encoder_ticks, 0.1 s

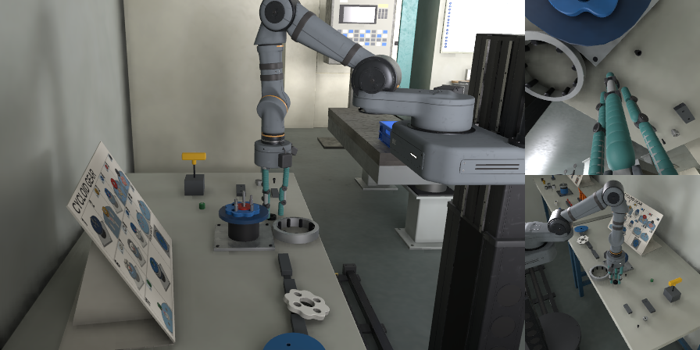R joints 26 1 52 133 2 -6 -113, 437 -185 25, 0 0 -100, 100 -3 0, 38. Torso joints 831. Base. Camera 559 1097 532, -7 -95 -30, -100 7 2
2339,2058,2643,3559,2067,1982,757,38,831,0,0,2048

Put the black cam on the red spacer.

2339,2058,2656,3555,2073,1970,759,38,831,0,0,2048
